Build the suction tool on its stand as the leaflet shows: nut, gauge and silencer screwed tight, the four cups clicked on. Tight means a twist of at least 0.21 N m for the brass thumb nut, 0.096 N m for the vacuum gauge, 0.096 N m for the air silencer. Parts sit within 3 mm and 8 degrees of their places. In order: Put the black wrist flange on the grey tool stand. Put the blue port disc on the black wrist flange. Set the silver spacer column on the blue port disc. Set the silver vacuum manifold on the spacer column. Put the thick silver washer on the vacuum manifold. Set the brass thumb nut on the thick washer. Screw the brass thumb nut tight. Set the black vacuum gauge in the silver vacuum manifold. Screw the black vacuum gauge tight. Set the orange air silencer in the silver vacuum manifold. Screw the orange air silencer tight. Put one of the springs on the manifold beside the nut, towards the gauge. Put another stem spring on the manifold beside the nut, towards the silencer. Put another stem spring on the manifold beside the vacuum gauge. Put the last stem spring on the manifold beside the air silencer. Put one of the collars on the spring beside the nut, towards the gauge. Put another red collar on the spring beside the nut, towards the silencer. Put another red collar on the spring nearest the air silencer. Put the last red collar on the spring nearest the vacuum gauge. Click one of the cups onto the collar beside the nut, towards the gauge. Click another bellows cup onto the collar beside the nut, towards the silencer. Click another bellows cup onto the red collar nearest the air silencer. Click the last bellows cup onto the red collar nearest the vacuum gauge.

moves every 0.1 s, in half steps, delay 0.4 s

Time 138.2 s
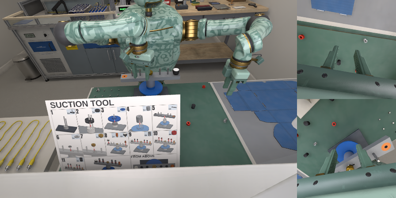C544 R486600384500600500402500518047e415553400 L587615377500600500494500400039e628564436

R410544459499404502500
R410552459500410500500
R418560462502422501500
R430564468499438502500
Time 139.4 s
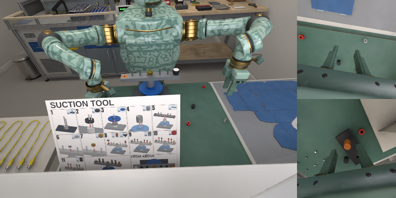C544 R447626365501600500468500405047e390564411 L587615377500600500494500400039e628564436

R503522497499500502500
R501534498
R498540499
R499534502
R499522502
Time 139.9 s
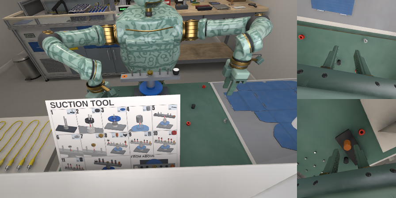C544 R447628365500600500468500405036e391565410 L587615377500600500494500400039e628564436

hold
R500502500
hold
R500498500500500500464
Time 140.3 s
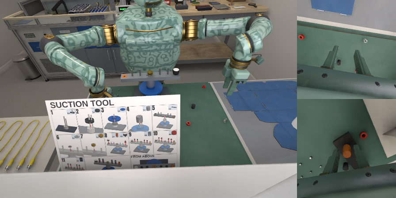C544 R447636364499600500468500405036e391569409 L587615377500600500494500400039e628564435

R499498502
hold
hold
hold
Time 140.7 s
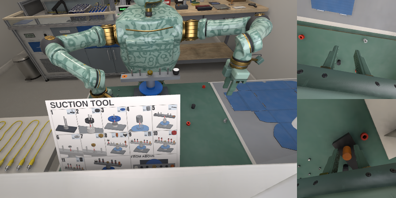C544 R447637364499600500468499405035e391569409 L587615377500600500494500400039e628564436

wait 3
R499498502
hold
hold
R501486503
R501472503500498500500
R503454505500494500500
R505440512500486500500
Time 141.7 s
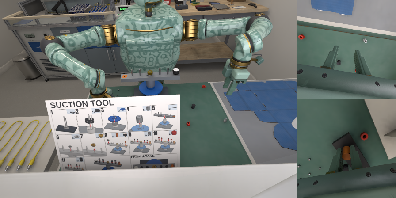C544 R447637364500600499468499405018e391569409 L587615377500600500494500400039e628564436

R513426525502472501500
R522418538502458501500
R527422553502448501500
R530428564502444501500
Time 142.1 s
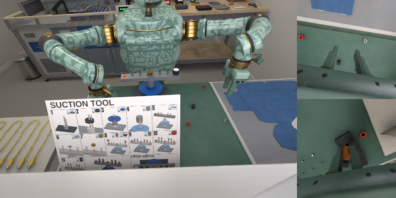C544 R448628366500600499473499404018e391564410 L587615377500600500494500400039e628564436

R534436572502440501500
R539444575503438499500
R542452580503440499500
R541458582503444499500
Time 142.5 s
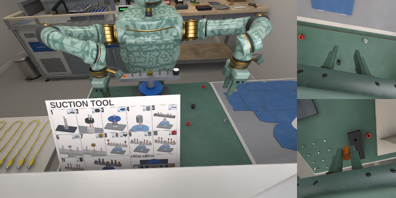C544 R453612376499600499509499400018e391555414 L587615377500600500495500400039e628564436

R541468582502452501500
R539480577502462501500
R529496555503478499500
R517508533503490499500
